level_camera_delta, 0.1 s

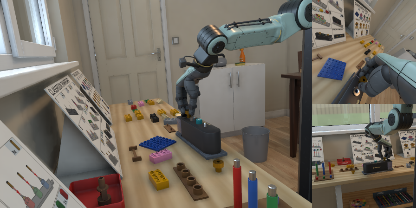R 97 214 842, -1 100 -1, -40 0 92, 17, tips 19 39 148, 31 73 150, 8 76 148, -13 52 67. Base. Camera 325, -2 21 98, 100 9 0

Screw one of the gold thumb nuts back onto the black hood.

R500500502501529498486t507535485i497484494m500486494r500500500 B500500500
